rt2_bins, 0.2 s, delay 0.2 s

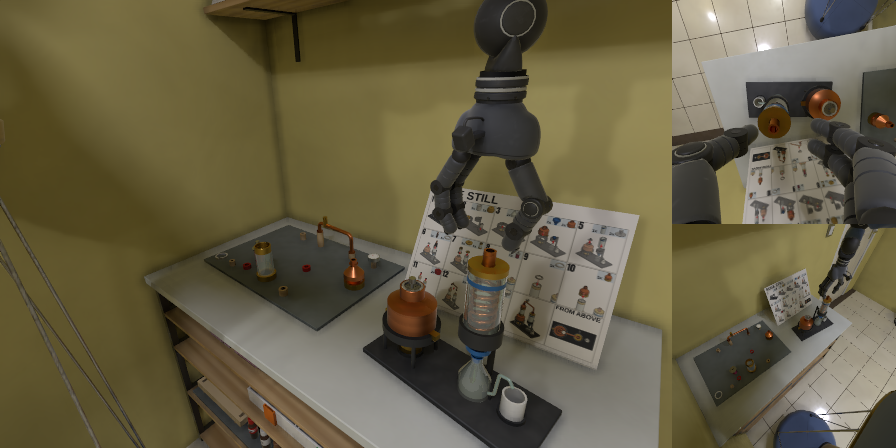R 593 -591 321, 2 2 -100, 23 97 2, 67, tips 0 -45 176, 15 44 178, -15 43 178. Base. Camera 102 -747 535, 68 62 -38, 65 -76 -5

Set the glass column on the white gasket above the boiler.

0 130 158 129 128 128 148 143 128 128 128 128 128 128 128 128 128 128 128 128
